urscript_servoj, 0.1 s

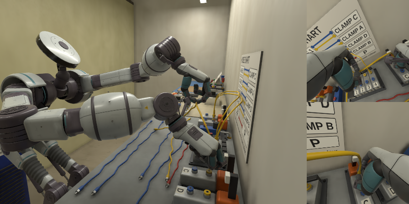R joints 124 42 -80 73 58 -63 80, 1031 -286 87, 24 35 -91, 82 -58 -1, 0, tips 24 44 134, 27 70 136, 9 55 78. L joints 139 6 -80 61 60 -85 58, 960 -117 260, 8 2 -100, -99 -7 -8, 0, tips 25 -48 134, 28 -66 137, 9 -56 79. Torso joints 281. Base. Camera 1027 -892 433, -30 93 -22, 95 32 1
servoj([2.1599, 0.7335, -1.4035, 1.2799, 1.0202, -1.1006, 1.3937]) # right
rq_move(255) # right
set_thumb([0.024, 0.044, 0.134]) # right
set_index([0.027, 0.070, 0.136]) # right
set_middle([0.009, 0.055, 0.078]) # right
servoj([2.4184, 0.1091, -1.3928, 1.0729, 1.0387, -1.4750, 1.0038]) # left
rq_move(255) # left
set_thumb([0.025, -0.048, 0.134]) # left
set_index([0.028, -0.066, 0.137]) # left
set_middle([0.009, -0.056, 0.079]) # left
set_torso([0.281])
set_base([0.000, 0.000, 0.0000])

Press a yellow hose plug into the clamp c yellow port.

servoj([2.1505, 0.7495, -1.3896, 1.2984, 1.0184, -1.0774, 1.4105]) # right
set_thumb([0.028, 0.059, 0.127]) # right
set_index([0.030, 0.056, 0.128]) # right
set_middle([0.009, 0.055, 0.079]) # right
set_thumb([0.025, -0.056, 0.130]) # left
set_index([0.029, -0.057, 0.131]) # left
set_middle([0.009, -0.055, 0.079]) # left
set_base([0.000, 0.000, 0.0003])
